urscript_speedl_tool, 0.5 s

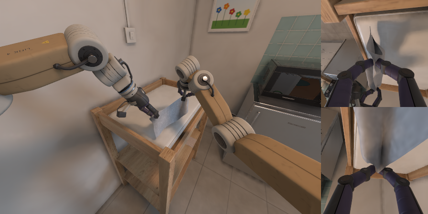R 147 279 547, 21 77 60, -93 -2 36, 0, tips 0 -4 145, 0 8 148. L -29 278 356, 46 85 24, -73 21 65, 0, tips 0 8 145, 0 -8 145. Head -10 33. Camera 1305, 0 55 84, 100 0 0

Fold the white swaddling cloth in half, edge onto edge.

speedl(in_tool([0.007, -0.009, -0.007, 0.21, 0.02, -0.41]), a=5) # right
rq_move(255) # right
set_thumb([0.000, 0.000, 0.000]) # right
set_index([0.000, 0.000, 0.000]) # right
speedl(in_tool([0.007, -0.021, 0.001, 0.42, -0.01, -0.28]), a=5) # left
rq_move(255) # left
set_thumb([0.000, 0.000, 0.000]) # left
set_index([0.000, 0.000, 0.000]) # left
set_head([0.00, 0.00])
